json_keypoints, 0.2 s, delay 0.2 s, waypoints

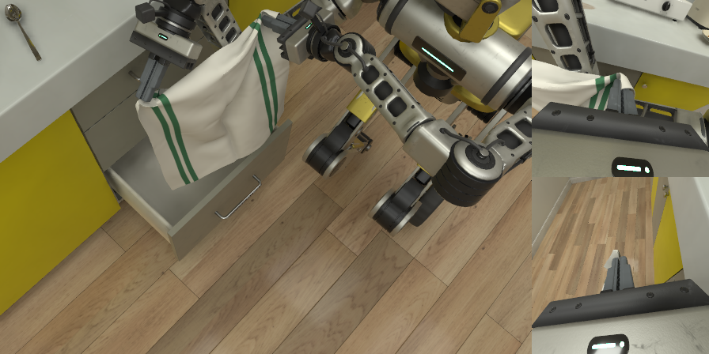R 552 -337 904, 80 19 -57, 24 -97 0, 2. L 259 -299 887, 1 -93 -37, -100 -1 0, 2. Camera 829 137 1765, -33 -22 -92, -68 73 6
{"right": {"points": [456.3, -360.1, 972.8, 549.4, -326.5, 904.2, 554.5, -347.6, 904.2]}, "left": {"points": [257.5, -187.2, 930.9, 248.3, -298.9, 886.7, 270.1, -298.6, 886.7]}}

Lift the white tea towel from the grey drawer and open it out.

{"right": {"points": [459.8, -393.7, 967.2, 544.0, -361.1, 887.5, 549.0, -380.4, 887.4]}, "left": {"points": [254.1, -221.5, 935.0, 235.3, -328.6, 883.3, 255.3, -330.2, 883.3]}}
